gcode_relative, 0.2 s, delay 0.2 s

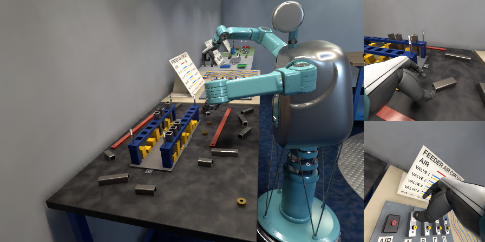R 557 -389 222, 0 0 -100, 90 -43 0, 28, tips 15 17 124, 15 76 125, 7 44 74. L 480 -3 53, 37 -52 -77, -81 -58 0, 28, tips 15 -17 125, 15 -77 126, 6 -44 74. Base. Camera 243 1163 502, 30 -87 -39, -95 -29 -8

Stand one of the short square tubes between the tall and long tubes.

T1 G91 G1 X0.0 Y0.0 Z0.0 A0.0 B0.0 C0.0 S27.9
T2 G91 G1 X7.9 Y-9.5 Z-13.2 A0.0 B0.0 C0.0 S21.7
T2 M100 (thumb) 0.5 -3.5 -0.5
T2 M100 (index) 0.5 2.9 -0.5
